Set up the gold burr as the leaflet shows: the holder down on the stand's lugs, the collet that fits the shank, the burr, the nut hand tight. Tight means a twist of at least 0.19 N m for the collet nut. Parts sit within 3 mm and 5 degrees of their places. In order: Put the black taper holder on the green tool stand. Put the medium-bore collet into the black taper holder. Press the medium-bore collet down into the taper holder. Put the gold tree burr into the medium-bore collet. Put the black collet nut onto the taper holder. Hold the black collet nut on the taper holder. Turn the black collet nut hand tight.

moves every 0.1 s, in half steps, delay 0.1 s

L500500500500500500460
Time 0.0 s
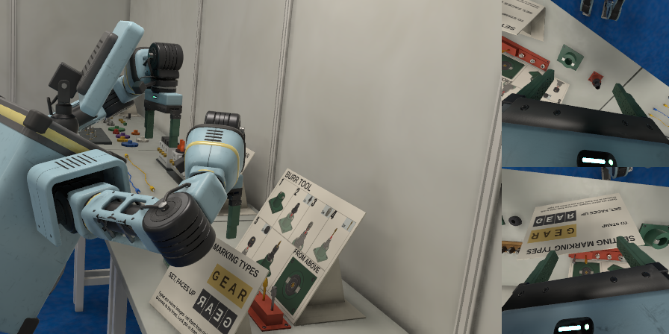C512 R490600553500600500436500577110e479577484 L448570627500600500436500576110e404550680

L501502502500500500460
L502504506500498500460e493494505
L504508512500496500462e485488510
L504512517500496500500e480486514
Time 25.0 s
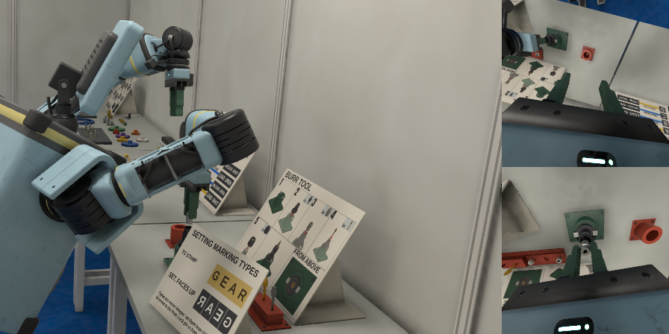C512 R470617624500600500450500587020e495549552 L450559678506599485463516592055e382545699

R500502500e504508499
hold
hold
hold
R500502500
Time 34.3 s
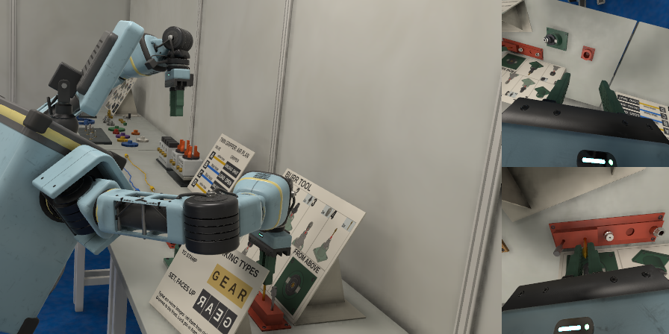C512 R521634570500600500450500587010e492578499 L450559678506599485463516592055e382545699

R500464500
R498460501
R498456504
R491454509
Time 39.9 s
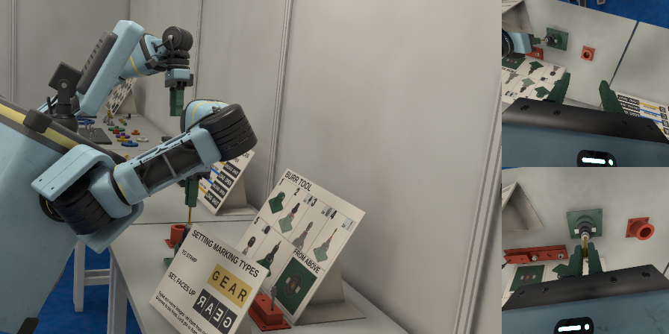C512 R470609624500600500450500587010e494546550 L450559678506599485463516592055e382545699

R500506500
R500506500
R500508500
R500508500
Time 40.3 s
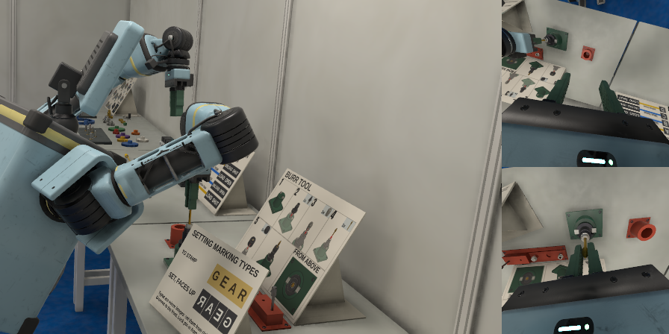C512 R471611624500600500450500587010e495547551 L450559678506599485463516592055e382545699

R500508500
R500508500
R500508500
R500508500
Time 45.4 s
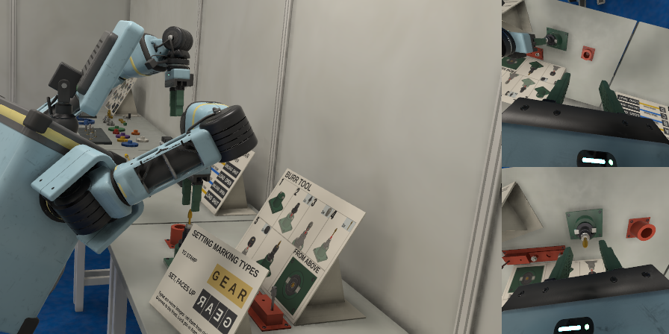C512 R471609623500600500450500587049e494546550 L450559678506599485463516592055e382545699

R506452484
R513456469e501498463
R517466454500498500500
R522482441
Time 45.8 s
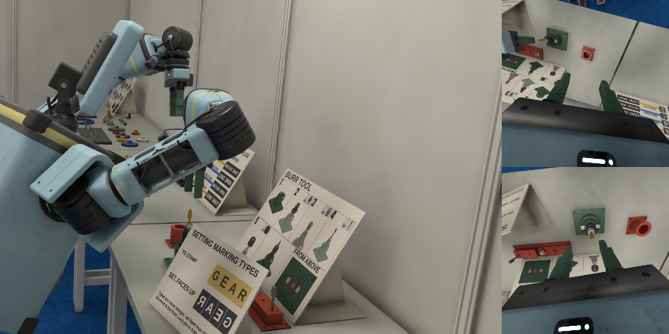C512 R472599618500600500449500586049e493544545 L450559678506599485463516592055e382545699

R526494433
R529500426
R530500421500498500500e501536418
R530500418e500544417
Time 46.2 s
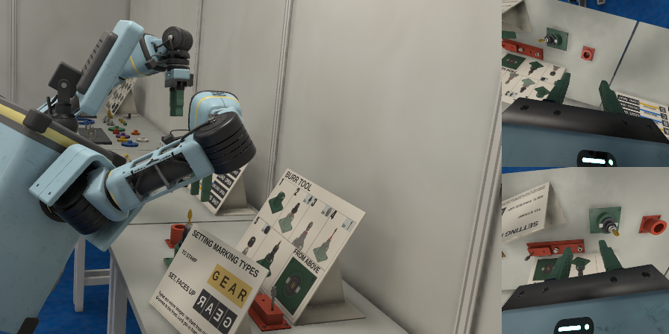C512 R478598603500600501448499586049e493547529 L450559678506599485463516592055e382545699

R531502415
R531502412
R532502409498498501500
R533500408
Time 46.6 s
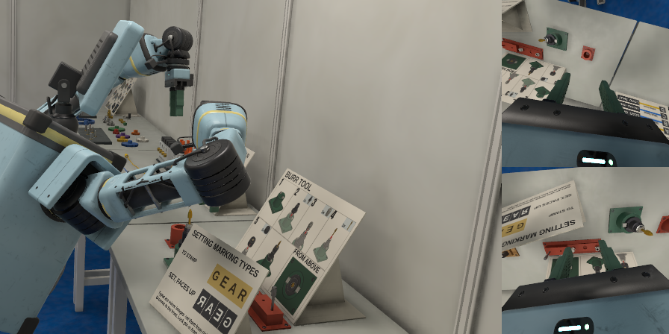C512 R485598584500600501448499585049e492558510 L450559678506599485463516592055e382545699

R537500406499498498500
R538500405
R536500409
R524500437
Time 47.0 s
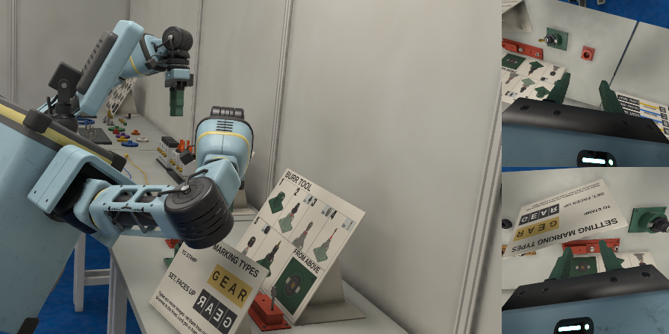C512 R493598563500600502446499584049e486572493 L450559678506599485463516592055e382545699

R513500469
R507498485
R506498488
R505498487e491498494
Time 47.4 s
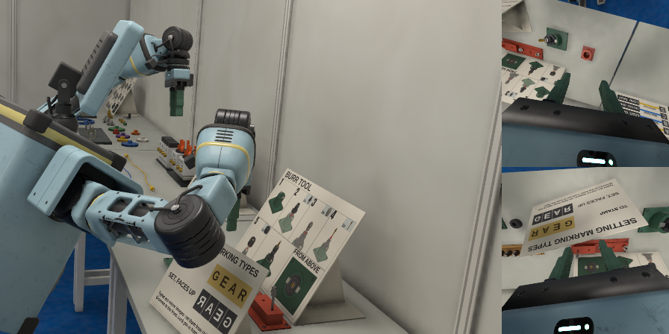C512 R496598556500600501446499584049e483579488 L450559678506599485463516592055e382545699

R504500485e489498491
R504500485500498500500e490500492
R505500487e489500488
R505500487e489494491
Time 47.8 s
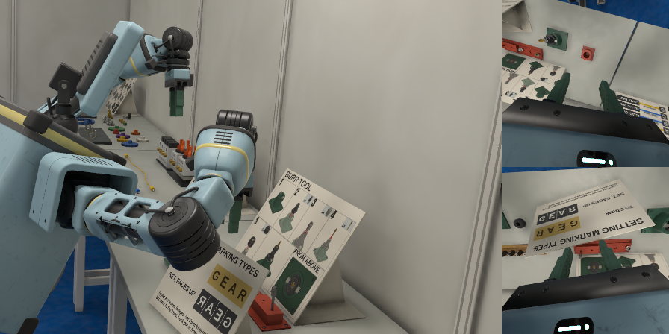C512 R497598553500600501446499584049e481579486 L450559678506599485463516592055e382546699

R505500487e489496491
R505500487e490502490
R505500487e491502491
R507500485e489496491
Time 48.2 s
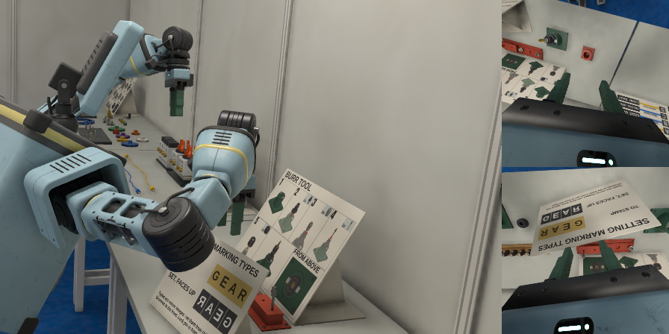C512 R498598550500600501446499584049e479579484 L450559678506599485463516592055e382545699

R506500484e488498489
R508500477e477492482
R511502468e464476476
R514500461
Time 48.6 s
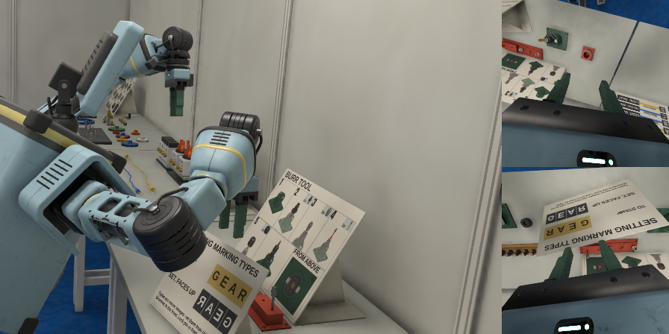C512 R500598545500600501446499584049e476578481 L450559678506599485463516592055e382546699

R514500461500498500500
R514502461e451460478
R521500446e435446477
R528498422e419434479
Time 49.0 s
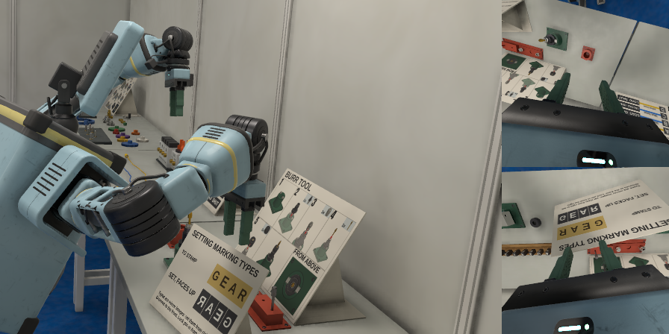C512 R503599536500600501445499583049e465571475 L450559678506599485463516592055e382545699

R534498405500498500500e422438486
R536500402e444466490
R534502405499498498500
R535504410
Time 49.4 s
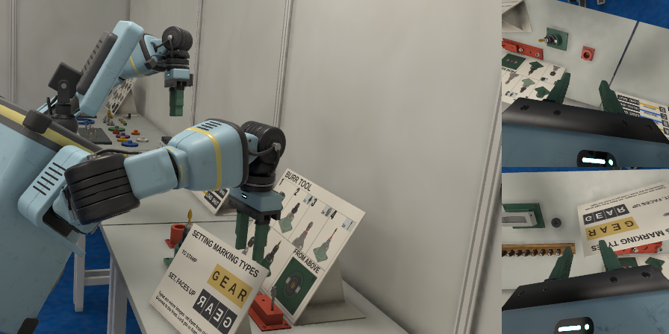C512 R511598516500600501444499583049e450559472 L450559678506599485463516592055e382546699

R532514414
R531530419
R526548436500498500500
R519564455
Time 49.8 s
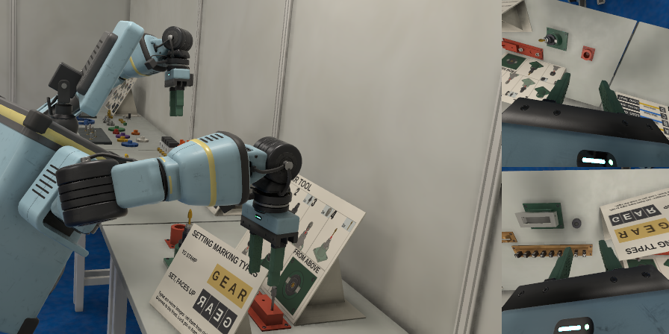C512 R517603497500600501444499583049e446561470 L450559678506599485463516592055e382546699

R513574474497498500500
R508576487
R502572496
R500568500
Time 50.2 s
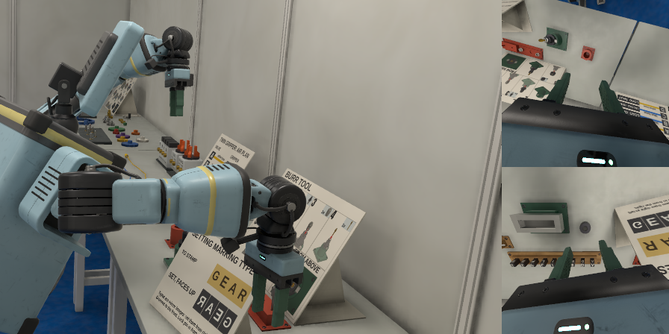C512 R520619492500600500442500582049e446564469 L450559678506599485463516592055e382546699

R498564501500498500500
R498558501
R498552501
R500548500
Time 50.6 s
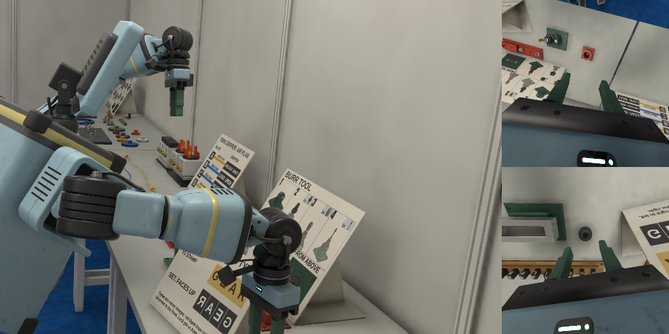C512 R520633492500600500442500581049e447566468 L450559678506599485463516592055e382546699

R501540502
R501534502
R500528500
R500520500500498500500
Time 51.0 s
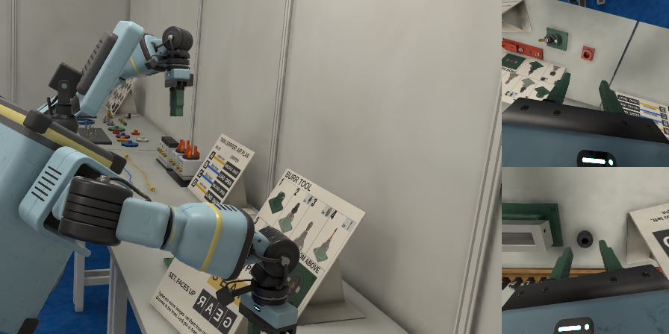C512 R520642492500600500442500581049e449568468 L450559678506599485463516592055e382546699

R500514500
R500510500
R500506500
hold
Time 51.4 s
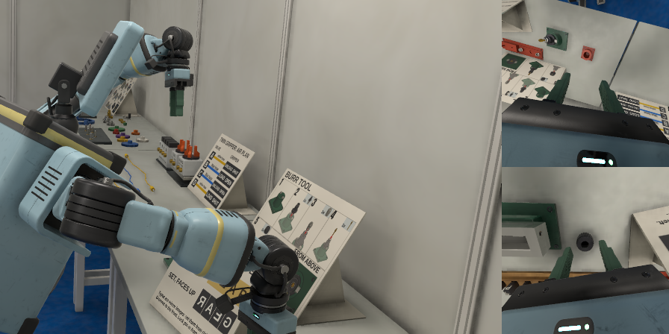C512 R520645492500600500441500581049e449568468 L450559678506599485463516592055e382546699

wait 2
R500502500
R500504500
R500506500
R500508500
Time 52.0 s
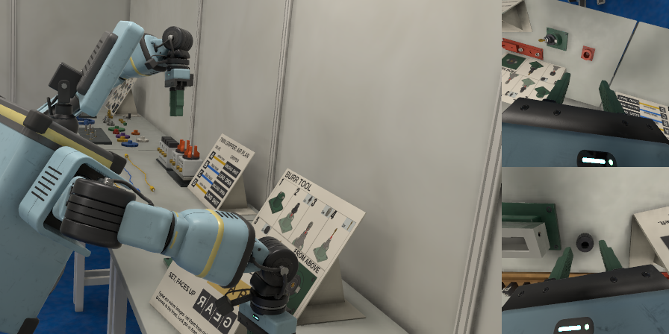C512 R520645492500600500441500581049e449568468 L450559678506599485463516592055e382546699

R500510500e500508497
R500512500
R500512500
R500512500
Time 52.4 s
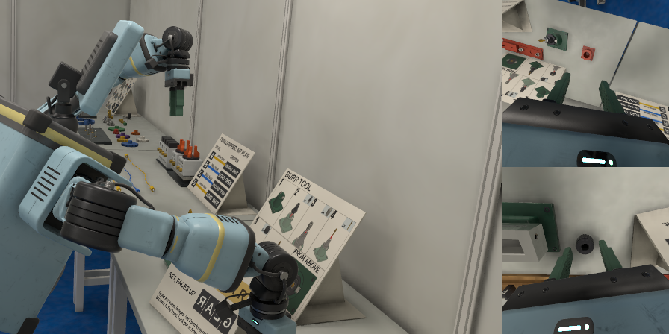C512 R520648492500600500441500581049e450569468 L450559678506599485463516592055e382545699

R502512499
R502512499
R500510500
R498510501
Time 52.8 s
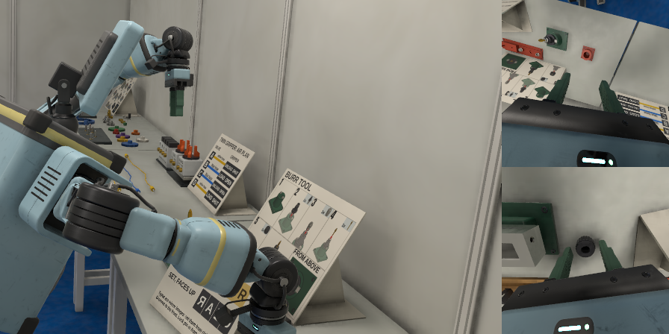C512 R520650492500600500441500581049e451570468 L450559678506599485463516592055e382545699

R498512501
R500510500
R502508499
hold
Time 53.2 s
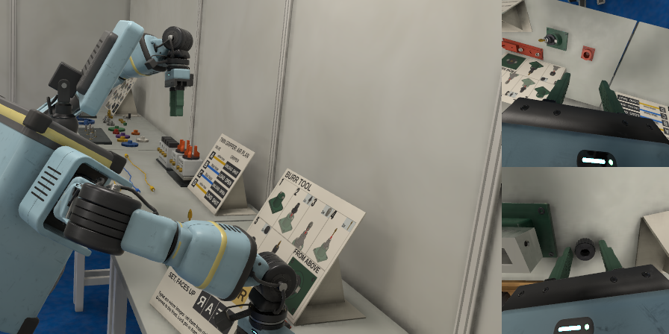C512 R520653492500600500441500581049e451570468 L450559678506599485463516592055e382545699

R500502500
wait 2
R500500500500500500460
R500500500500500500460
R500500500500500500460
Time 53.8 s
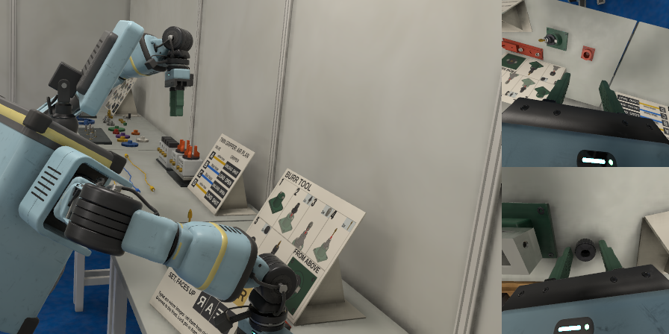C512 R520653492500600500441500581049e452571468 L450559678506599485463516592055e382545699

R500500500499500498490
R500500500500500500490
R500500500500500500490
hold
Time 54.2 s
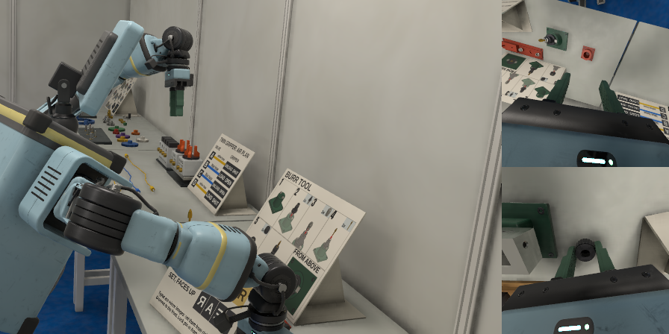C512 R520653492500600500441500581035e452570468 L450559678506599485463516592055e382545699

hold
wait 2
R500498500
R500494500
R500488500
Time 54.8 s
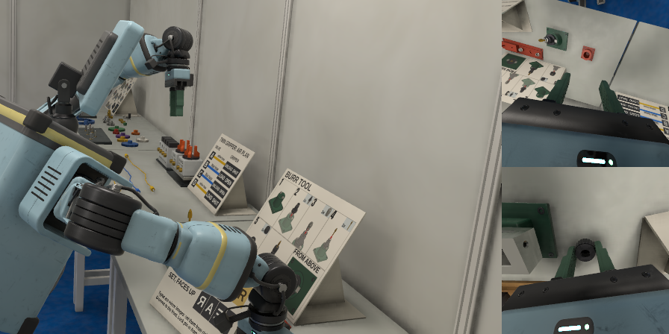C512 R520653492500600500441500581035e451570468 L450559678506599485463516592055e382545699

R500482500
R500476500
R500470500
R500466500
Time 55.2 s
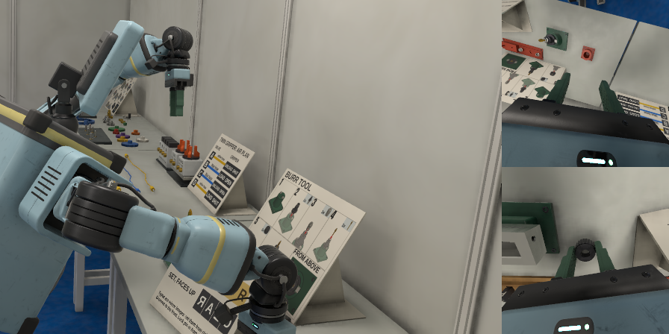C512 R520648492500600500441500581035e450569468 L450559678506599485463516592055e382545699

R500460500
R498454501
R498450501e488498496
R500444500
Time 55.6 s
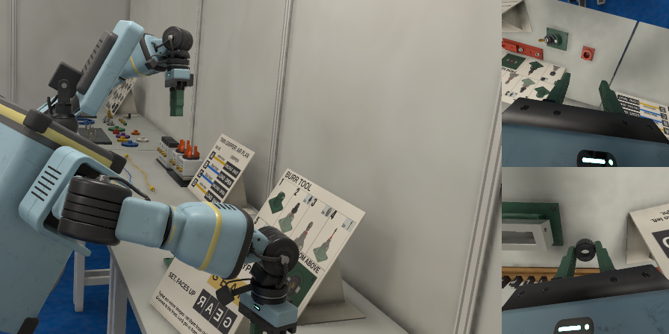C512 R520639492500600500441500581035e448567468 L450559678506599485463516592055e382545699

R500438497
R499434498
R500430500
R501426502
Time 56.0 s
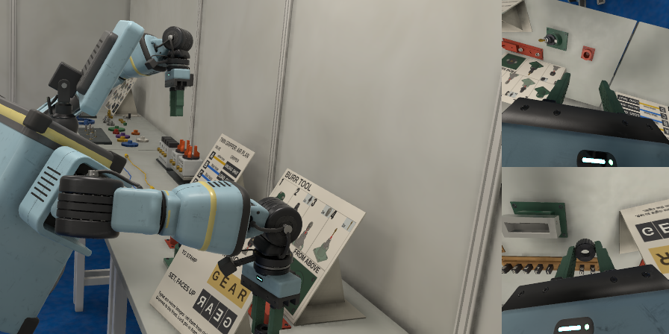C512 R520625492501600500441500581035e446566468 L450559678506599485463516592055e382545699

R500424503
R495420511
R489420522
R483430541
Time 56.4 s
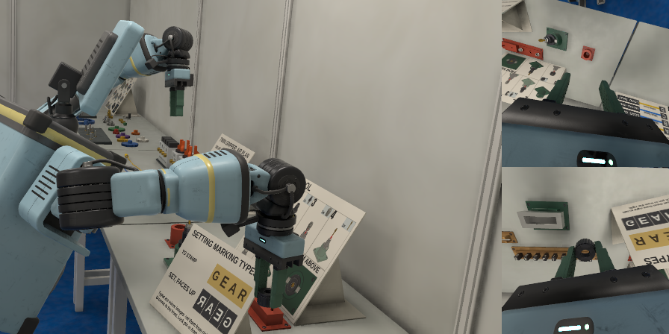C512 R519608493501600500441500581035e446563469 L450559678506599485463516592055e382545699

R476444560500496500500
R472464576500494500500e502472513
R469480588501494502500e503470515
R466492595503492500500
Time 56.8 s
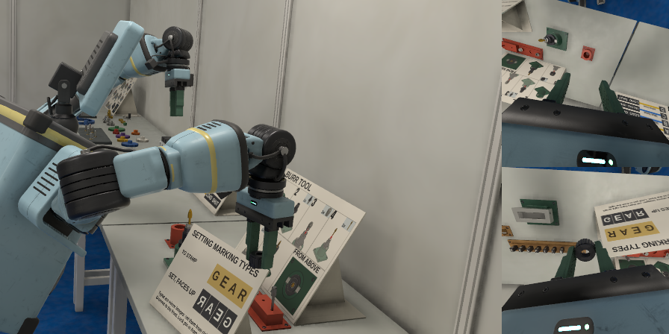C512 R513597508501600499439501579035e446558471 L450559678506599485463516592055e382545699

R464498596503492500500
R464502596501492502500
R464504598500490500500
R464504598502488499500
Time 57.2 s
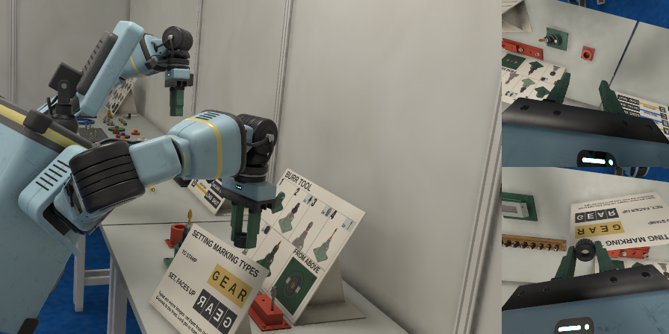C512 R506596529500600499434501575035e451555474 L450559678506599485463516592055e382546699

R464500598503488500500
R466498597501490502500
R466500595501490502500
R466502595503488500500
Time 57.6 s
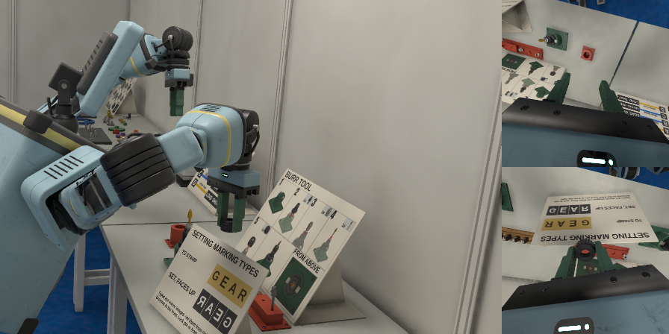C512 R498596550501600499428501569035e462552481 L450559678506599485463516592055e382546699

R467500596503488500500
R466500595503488500500
R466500595503490500500
R467500592503490500500
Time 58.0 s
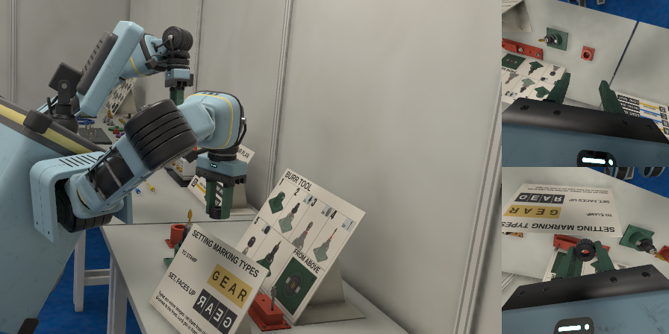C512 R490597570501600499422501562035e468540494 L450559678506599485463516592055e382546699

R467500589503490500500e521460576
R469500588503492500500e538484571
R471500584503492500500e546500573
R473502580501492502500e542504571
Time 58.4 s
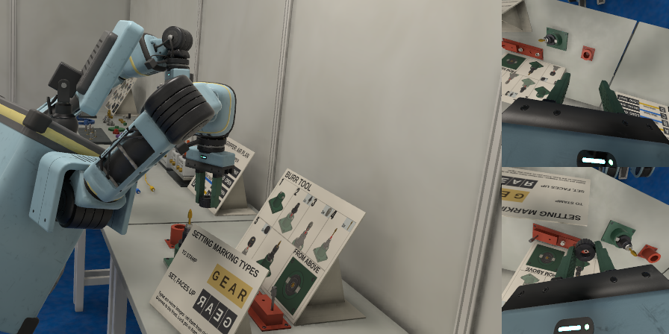C512 R482597590501600500418501557035e473531512 L450559678506599485463516592055e382545699

R475500576501494502500e536504572
R474500572502494499500e531508569
R475500569502494499500e530512567
R477500565e529516565
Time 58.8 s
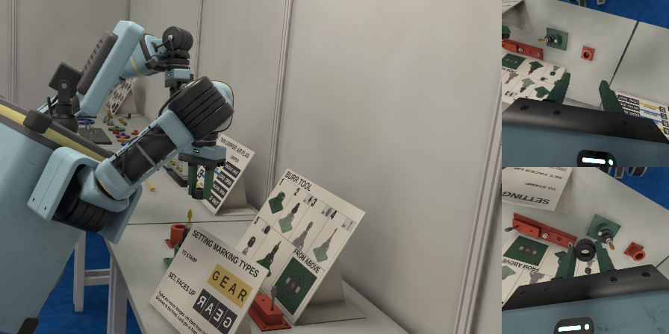C512 R476597606501600500415501553035e481532528 L450559678506599485463516592055e382545699

R481502560501498502500e526518562
R482510551501496502500e523520554
R483518546e520520549
R488526535e520524539
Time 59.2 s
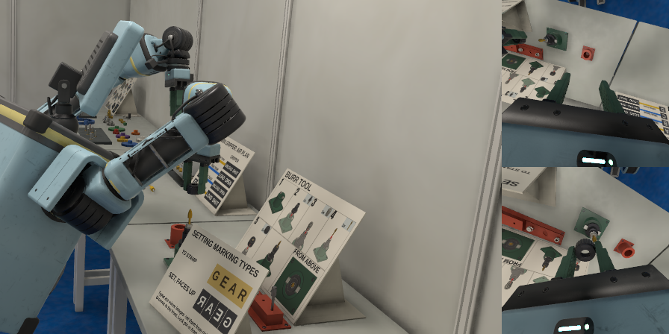C512 R472598618500600500414500550035e487536541 L450559678506599485463516592055e382545699

R490530524e522530531
R495530513e523532518
R499528508e515522511
R498522504e507512507
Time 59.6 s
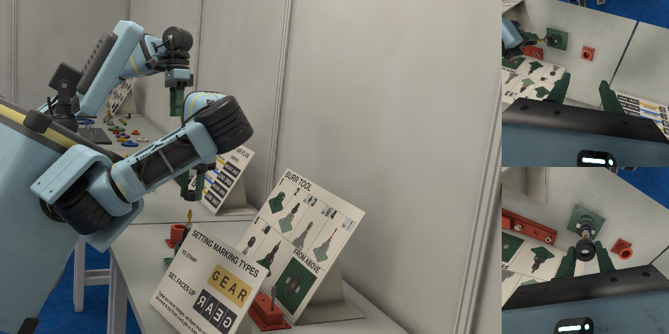C512 R470605623500600500414500550035e491542549 L450559678506599485463516592055e382545699

R498518501
R500512500
R500508500
hold
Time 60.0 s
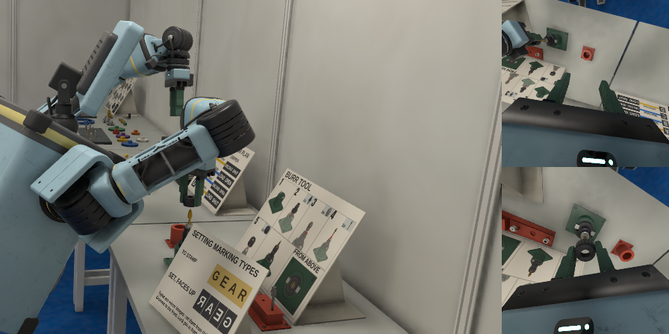C512 R470608624500600500414500550035e492544550 L450559678506599485463516592055e382545699

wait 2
R501500502
R503502500
R502504499
R502506499
